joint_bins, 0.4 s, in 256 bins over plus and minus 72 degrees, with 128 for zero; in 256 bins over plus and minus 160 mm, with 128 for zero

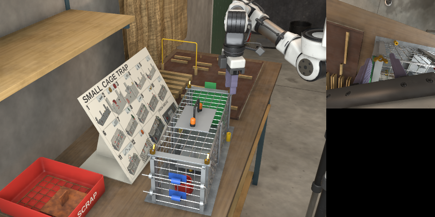R joints 37 104 -64 133 -62 98 72, 493 172 179, 0 0 -100, -50 86 0, 43. Torso joints 572. Base. Camera 265 1237 732, 35 -78 -51, -92 -40 -2

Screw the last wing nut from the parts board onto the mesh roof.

128 127 128 129 127 128 49 99 130 128 128 128
